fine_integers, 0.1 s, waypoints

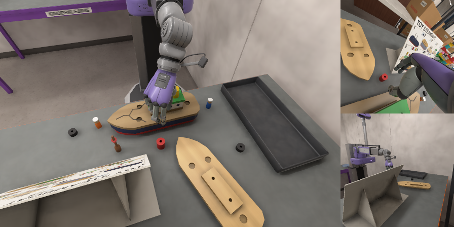R 766 -35 144, 1 -1 -100, 84 -54 2, 44, tips 15 18 122, 23 77 123, 7 77 123, -8 32 78, -19 32 70. Base. Camera 1102 -80 574, -61 11 -79, 17 99 1
76637,-3465,14355,27391,15037,31,4442,1471,1779,12206,2345,7726,12313,667,7717,12291,-834,3155,7782,-1857,3194,7003,0,0,0

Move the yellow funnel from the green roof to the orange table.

72944,-1510,18163,25211,18666,-1,4485,1477,1784,12207,2342,7729,12311,664,7721,12288,-834,3155,7774,-1838,3203,7029,45,-35,0
